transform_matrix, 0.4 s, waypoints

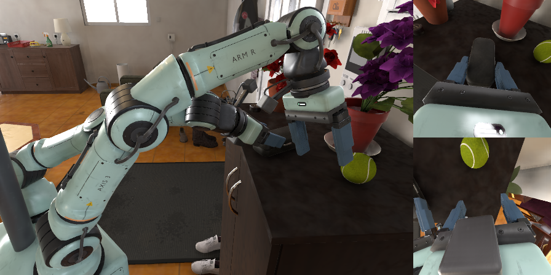R 351 -530 95, 10 -35 -93, -31 -90 31, 83. L 429 -380 47, 84 -26 -47, -34 -94 -8, 61. Camera -100 -636 347, 65 58 -48, 67 -74 1
right matrix: 0.944 -0.314 0.097 0.351 -0.263 -0.899 -0.351 -0.530 0.197 0.306 -0.931 0.095; gripper: 0.083
left matrix: 0.417 -0.337 0.844 0.429 -0.228 -0.938 -0.262 -0.380 0.880 -0.084 -0.468 0.047; gripper: 0.061

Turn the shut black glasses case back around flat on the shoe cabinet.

right matrix: 0.944 -0.314 0.097 0.351 -0.263 -0.899 -0.351 -0.530 0.197 0.306 -0.932 0.095
left gripper: 0.094
